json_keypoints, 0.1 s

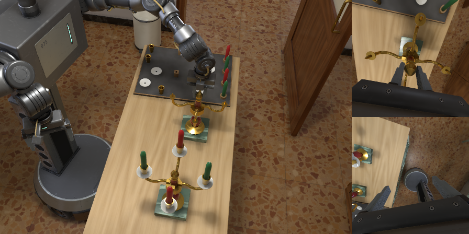R 361 -359 1240, 0 0 -100, -72 -70 0, 110. L 672 173 1078, 0 0 -100, 97 24 0, 31. Base. Camera 951 -783 2200, -23 57 -79, 91 41 4
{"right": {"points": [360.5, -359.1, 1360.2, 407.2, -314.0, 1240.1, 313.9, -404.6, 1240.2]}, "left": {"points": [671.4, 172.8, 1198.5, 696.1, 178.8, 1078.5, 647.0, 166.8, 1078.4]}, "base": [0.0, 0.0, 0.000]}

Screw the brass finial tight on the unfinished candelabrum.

{"right": {"points": [360.0, -359.2, 1360.0, 406.8, -314.0, 1240.0, 313.5, -404.6, 1239.9]}, "left": {"points": [671.1, 171.5, 1198.3, 689.3, 166.5, 1078.4, 653.0, 176.4, 1078.3]}}
